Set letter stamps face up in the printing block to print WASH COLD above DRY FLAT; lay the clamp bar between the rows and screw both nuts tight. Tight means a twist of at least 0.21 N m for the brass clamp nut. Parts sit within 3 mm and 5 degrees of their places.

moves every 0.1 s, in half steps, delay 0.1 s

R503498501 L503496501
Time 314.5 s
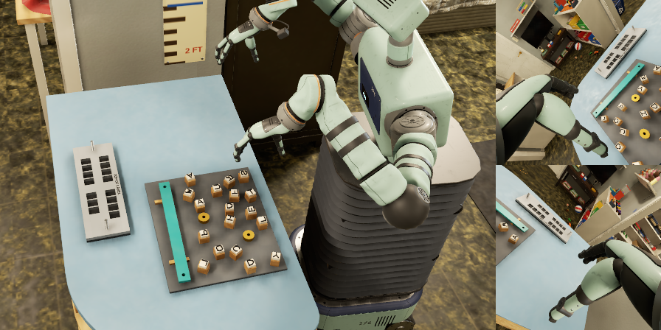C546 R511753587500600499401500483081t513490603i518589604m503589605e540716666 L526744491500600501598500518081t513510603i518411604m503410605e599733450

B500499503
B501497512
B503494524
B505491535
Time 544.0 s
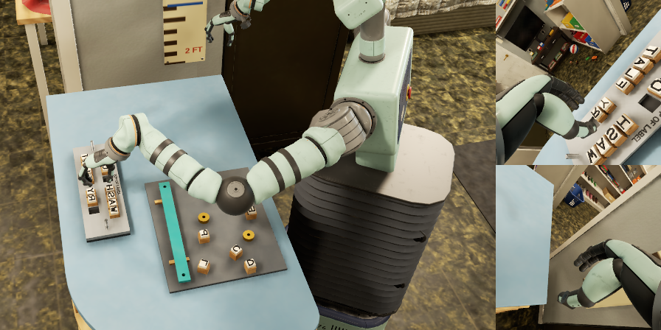C546 R498787656500600499405500530047t512510604i517570605m504569605e573742703 L430802515499600500598501517034t513483605i518437605m503437605e515771483

L581496464501532497500
L579496464501532497500
L577498465501532497500
L576498463499532498500
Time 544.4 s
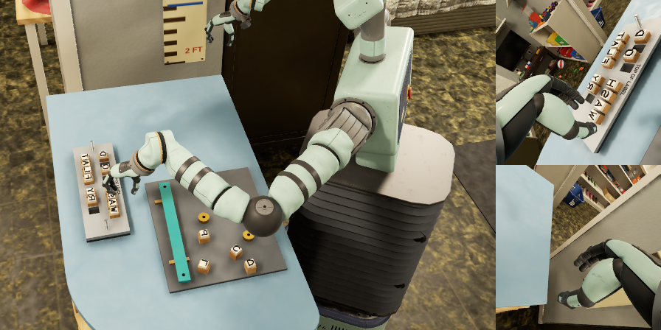C546 R498787655500600499405500530047t512510604i517570605m504569605e573742703 L447801507499600501600501493034t513484605i518437605m503437605e530767466

L576498461499532498500
L576496463501530497500
Re497502499 L578498467501530497500e572458469
L578500469499532498500
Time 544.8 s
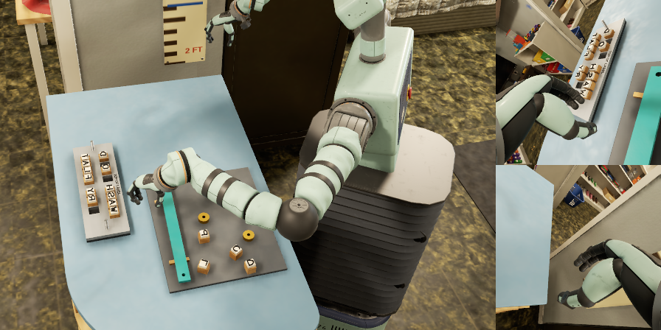C546 R498787655500600499405500530047t512510604i517570605m504569605e573742703 L463801499499600501595501470034t513484605i518437605m503437605e547754455

L578502469499532498500
L579502464499532498500
L580498462499532498500
L582496461499532498500
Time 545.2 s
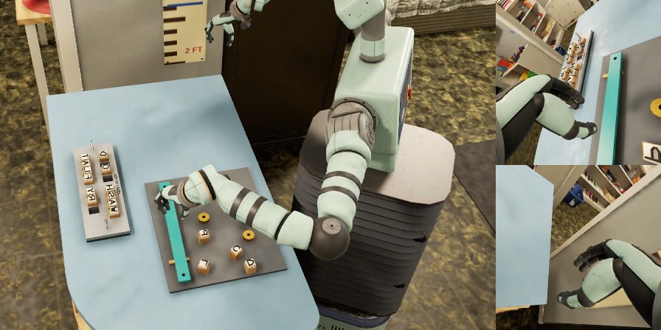C546 R498787655500600499405500530047t512510604i517570605m504569605e573742703 L480802492499600501585501448035t513484605i518437605m503437605e564761449

L582496461499532498500
L581498464499532498500
L577498465499532498500
L575496466499532498500
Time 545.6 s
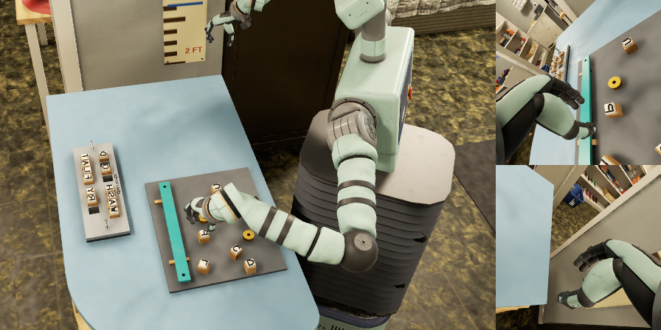C546 R498787655500600499405500530047t512510604i517570605m504569605e573742703 L497802484499600501570501429035t513484605i518437605m503437605e581769448

L576496468499532498500
L578496467499532498500
L580498466499530498500
L574502468499526498500
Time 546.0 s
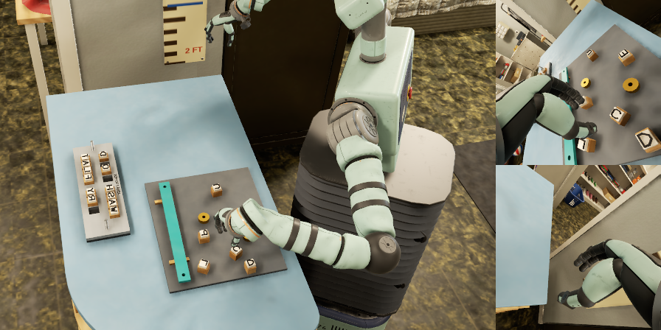C546 R498787655500600499405500530047t512510604i517570605m504569605e573742703 L514802476499600500551501414035t513484605i518437605m503437605e594772449

L562506470501522497500
L545512477501514497500
L529514485
L516508491
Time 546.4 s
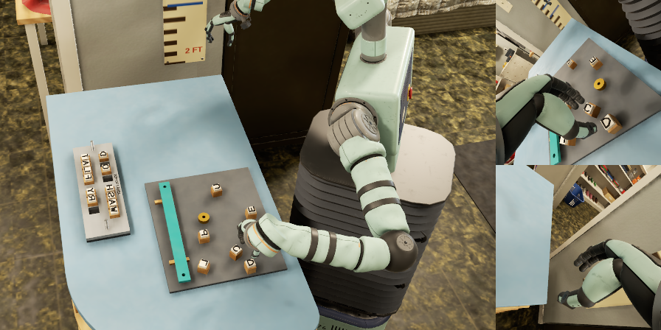C546 R498787655500600499405500530047t512510604i517570605m504569605e573742703 L526804471499600501539501408035t513484605i518437605m503437605e603772451

hold
hold
hold
L503504501
L503512503e497514503
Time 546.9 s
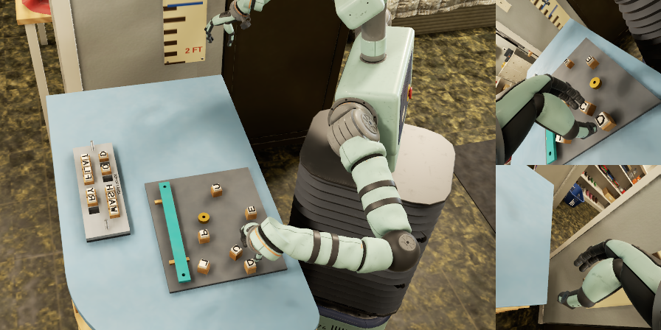C546 R498787655500600499405500530047t512510604i517570605m504569605e573742703 L527805470500600501539501408035t513484605i518437605m503437605e605773452

L501518504498500501500
L501524504
L503528503
L503530501
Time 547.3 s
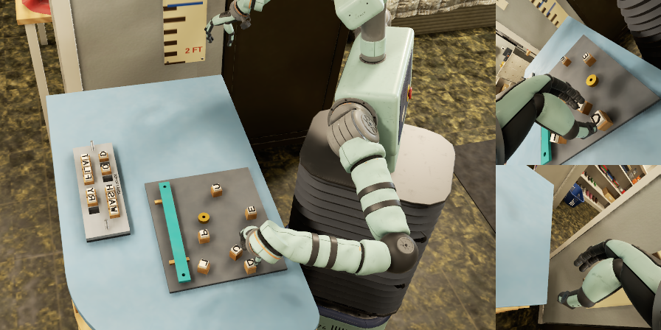C546 R498787655500600499405500530047t512510604i517570605m504569605e573742703 L527810470500600500539500408035t513484605i518437605m503437605e605776453

L503530501
L503526501
L502520499
L502514499
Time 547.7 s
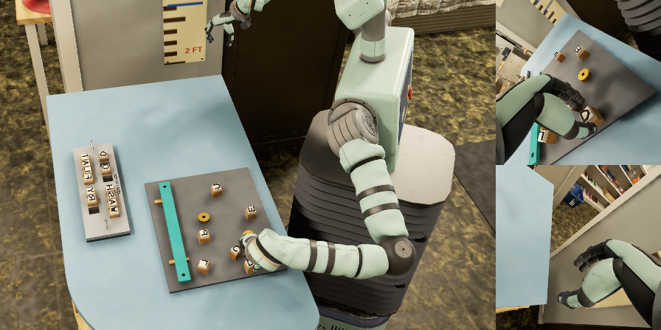C546 R498787655500600499405500530047t512510604i517570605m504569605e573742703 L527816471500600500539500408035t513484605i518437605m503437605e605781454

hold
L501498502
hold
hold
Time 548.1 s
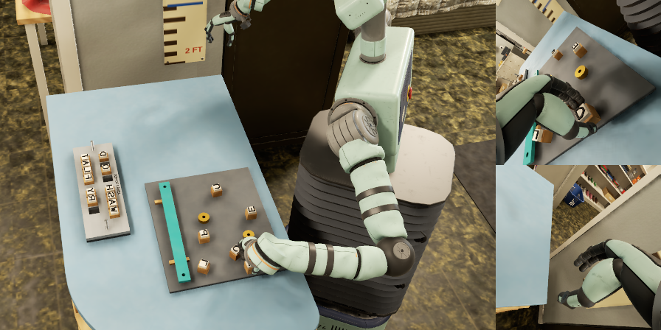C546 R498787655500600499405500530047t512510604i517570605m504569605e573742703 L526819471500600500539500408035t513484605i518437605m503437605e605782455

Lt500497500i500503500m500503500
Lt500494500i500505500m500505500
hold
Lt500495500i500505500m500505500
Lt500495500i500505500m500505500
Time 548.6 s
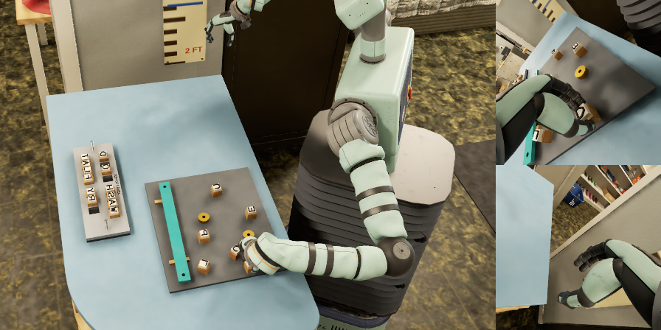C546 R498787655500600499405500530047t512510604i517570605m504569605e573742703 L526819471500600500539500408026t513480605i518441605m503441605e605782455

Lt500500499i500503500m500505500
Lt500496499m500501500
Lt501487497i499507498m500502499
Lt502479494i499511497m500504498
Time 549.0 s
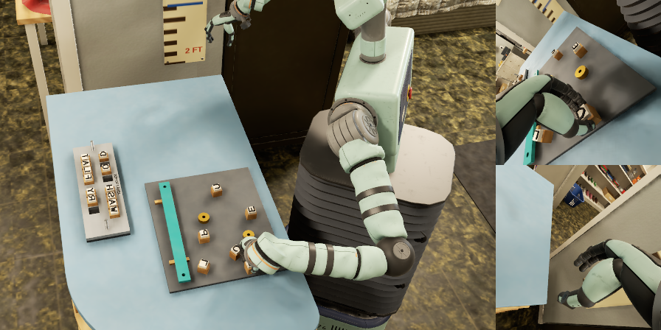C546 R498787655500600499405500530047t512510604i517570605m504569605e573742703 L526819471500600500539500408023t513480605i518444606m503444606e605782455

Lt502479493i499512496m500506497
Lt502479493i500514495m500508497
hold
hold
